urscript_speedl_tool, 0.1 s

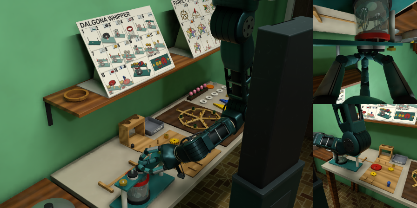R -52 741 976, -89 42 18, -38 -47 -80, 0, tips 0 -11 152, 9 5 152, -3 2 148. Base. Camera 1698, 0 45 89, 100 0 0

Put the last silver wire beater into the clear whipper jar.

speedl(in_tool([-0.018, 0.011, -0.012, 0.00, 0.00, 0.00]), a=5)
rq_move(252)
set_thumb([0.000, 0.000, 0.000])
set_index([0.000, 0.000, 0.000])
set_middle([0.000, 0.000, 0.000])
set_base([0.000, 0.000, 0.00])
